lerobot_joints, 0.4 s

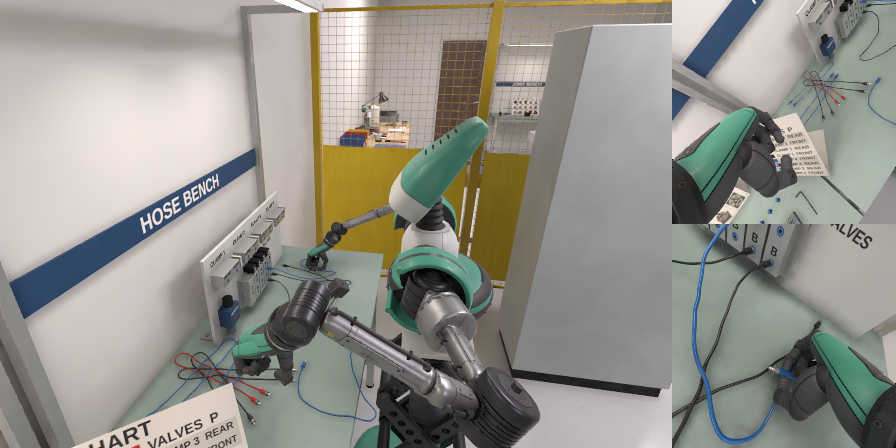R joints 47 78 -73 73 128 -33 -40, 464 -494 2, -4 20 -98, 98 17 -1, 0, tips 17 35 105, 19 55 107, 6 44 71, -10 40 62, -21 39 56. L joints 104 114 -68 111 114 -88 -23, 290 482 380, 0 0 -100, -91 42 0, 10, tips 17 -29 107, 18 -65 108, 6 -44 74, -10 -40 66, -21 -39 60. Torso joints 333. Base. Camera 77 950 886, 18 -90 -40, -98 -20 -1
{"right_j1.pos": 47.1, "right_j2.pos": 78.2, "right_j3.pos": -73.2, "right_j4.pos": 72.6, "right_j5.pos": 127.6, "right_j6.pos": -32.9, "right_j7.pos": -40.0, "right_grip.pos": 0, "right_thumb_x.pos": 17.5, "right_thumb_y.pos": 35.0, "right_thumb_z.pos": 105.3, "right_index_x.pos": 19.0, "right_index_y.pos": 55.3, "right_index_z.pos": 107.3, "right_middle_x.pos": 6.3, "right_middle_y.pos": 44.1, "right_middle_z.pos": 70.9, "right_ring_x.pos": -9.7, "right_ring_y.pos": 40.5, "right_ring_z.pos": 62.4, "right_little_x.pos": -21.3, "right_little_y.pos": 39.4, "right_little_z.pos": 56.4, "left_j1.pos": 103.5, "left_j2.pos": 114.5, "left_j3.pos": -67.6, "left_j4.pos": 110.5, "left_j5.pos": 114.0, "left_j6.pos": -88.1, "left_j7.pos": -23.1, "left_grip.pos": 10, "left_thumb_x.pos": 17.4, "left_thumb_y.pos": -29.3, "left_thumb_z.pos": 106.7, "left_index_x.pos": 17.6, "left_index_y.pos": -64.9, "left_index_z.pos": 107.9, "left_middle_x.pos": 6.3, "left_middle_y.pos": -43.6, "left_middle_z.pos": 74.3, "left_ring_x.pos": -9.8, "left_ring_y.pos": -40.3, "left_ring_z.pos": 66.0, "left_little_x.pos": -21.3, "left_little_y.pos": -39.2, "left_little_z.pos": 59.7, "t1.pos": 333.2, "forward.pos": 0.0, "left.pos": 0.0, "turn_left.pos": 0.0}

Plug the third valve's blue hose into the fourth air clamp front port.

{"right_j1.pos": 51.0, "right_j2.pos": 83.5, "right_j3.pos": -71.3, "right_j4.pos": 78.7, "right_j5.pos": 122.0, "right_j6.pos": -37.1, "right_j7.pos": -32.2, "right_grip.pos": 0, "right_thumb_x.pos": 19.7, "right_thumb_y.pos": 53.5, "right_thumb_z.pos": 94.2, "right_index_x.pos": 22.4, "right_index_y.pos": 36.7, "right_index_z.pos": 94.5, "right_middle_x.pos": 6.3, "right_middle_y.pos": 44.1, "right_middle_z.pos": 66.8, "right_ring_x.pos": -9.7, "right_ring_y.pos": 40.5, "right_ring_z.pos": 58.4, "right_little_x.pos": -20.9, "right_little_y.pos": 39.7, "right_little_z.pos": 53.6, "left_j1.pos": 103.5, "left_j2.pos": 114.5, "left_j3.pos": -67.6, "left_j4.pos": 110.5, "left_j5.pos": 114.0, "left_j6.pos": -88.1, "left_j7.pos": -23.1, "left_grip.pos": 10, "left_thumb_x.pos": 17.3, "left_thumb_y.pos": -29.1, "left_thumb_z.pos": 106.0, "left_index_x.pos": 17.1, "left_index_y.pos": -64.7, "left_index_z.pos": 108.0, "left_middle_x.pos": 6.2, "left_middle_y.pos": -43.6, "left_middle_z.pos": 74.7, "left_ring_x.pos": -10.7, "left_ring_y.pos": -40.2, "left_ring_z.pos": 66.2, "left_little_x.pos": -20.9, "left_little_y.pos": -39.8, "left_little_z.pos": 59.4, "t1.pos": 333.2, "forward.pos": -0.2, "left.pos": 0.1, "turn_left.pos": 0.0}
